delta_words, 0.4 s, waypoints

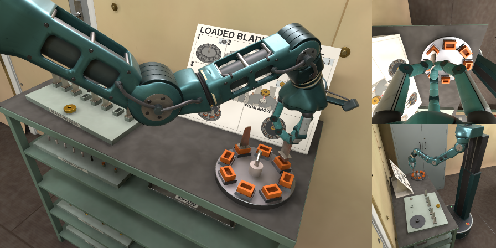R 262 402 504, 0 100 -1, -86 0 -51, 1, tips 0 -12 152, 6 3 150, -7 4 149. Base. Camera 523, 2 59 80, 100 -4 0

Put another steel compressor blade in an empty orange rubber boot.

R down 12 tipaway 0 open 6t501531478i489480487m505484493 B500500500
